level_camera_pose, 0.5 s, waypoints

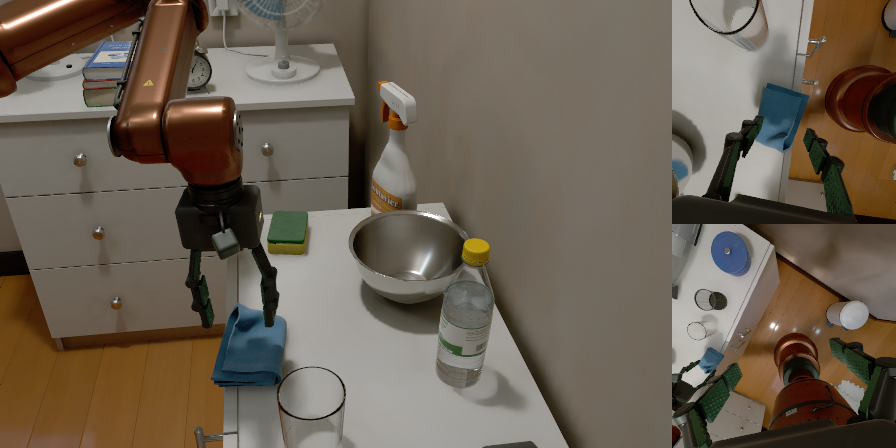R -306 255 257, 0 100 0, -61 0 -79, 138. L -133 573 650, 5 100 0, -100 5 3, 72. Camera 656, 0 55 83, 100 0 0
R423564314500600500439500421138 L467643413505600500400505503072

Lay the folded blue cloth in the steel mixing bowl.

R424564314 L472642411500600500400500502088
